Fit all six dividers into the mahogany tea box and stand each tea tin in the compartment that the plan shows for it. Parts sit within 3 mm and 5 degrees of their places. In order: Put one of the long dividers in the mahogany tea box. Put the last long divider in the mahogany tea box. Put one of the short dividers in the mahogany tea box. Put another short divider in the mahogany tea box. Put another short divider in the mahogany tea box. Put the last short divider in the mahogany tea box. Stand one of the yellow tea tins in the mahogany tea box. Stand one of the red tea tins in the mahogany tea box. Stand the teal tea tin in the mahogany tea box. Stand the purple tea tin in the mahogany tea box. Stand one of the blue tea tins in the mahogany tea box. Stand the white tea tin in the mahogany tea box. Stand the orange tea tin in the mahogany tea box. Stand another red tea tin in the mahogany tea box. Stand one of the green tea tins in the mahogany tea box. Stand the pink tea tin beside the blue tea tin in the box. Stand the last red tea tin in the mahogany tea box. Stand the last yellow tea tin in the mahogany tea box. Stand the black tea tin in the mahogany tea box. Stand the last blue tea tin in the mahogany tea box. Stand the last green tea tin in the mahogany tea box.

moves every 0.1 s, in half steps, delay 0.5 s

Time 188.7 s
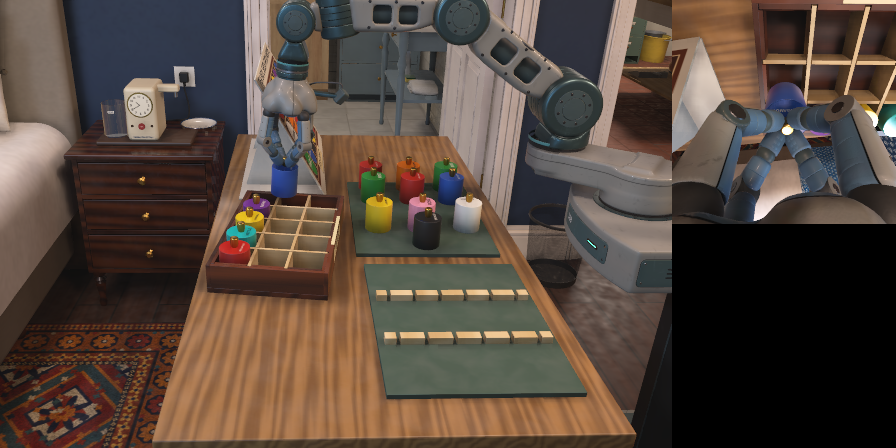C525 R475608560491600500424493436007t500487655i517500654m500513655r490500655e553541559

Ri488499493m501487493r507498496
Ri488499493m501487493r507498496
Ri488499493m501487493r507498496
Ri488499493m501487493r507498496
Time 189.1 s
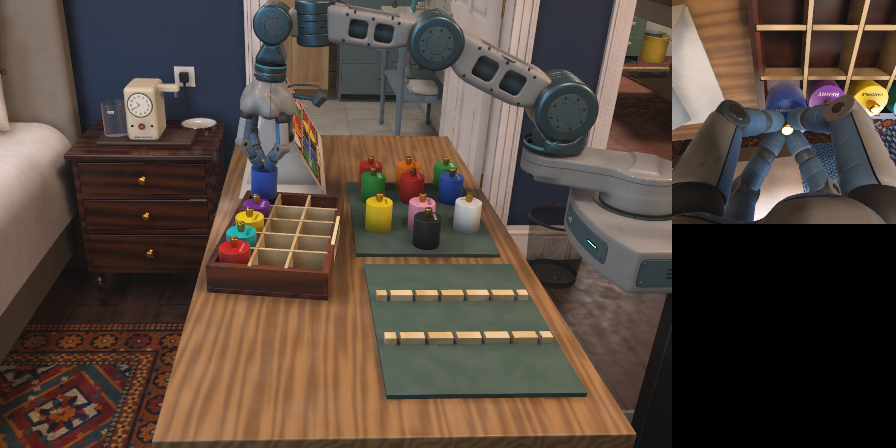C525 R468609561491600500423493436007t500487655i517500654m500513655r490500655e546550556

Ri488499493m501487493r507498496
R500502502500500498500i488499493m501487493r507498496
R500504504500500494500i488498493m501487493r507498496
R500508504i488498493m501487493r507498496
R500510502i488498493m501487493r506498496
R502510502i488498493m501487493r506498496
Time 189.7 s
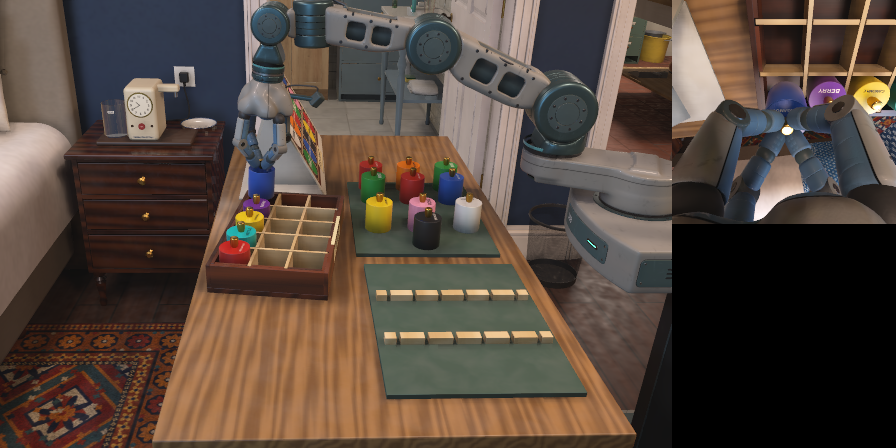C525 R468609561490600500423493436007t500487655i517500654m500513655r490500655e546550556

R500510500i488498493m501487493r506498497
R500512500500500498500i488498493m501487493r506498497
R500510502i488498493m501487493r506498497
R500510500i488498493m501487493r507498497
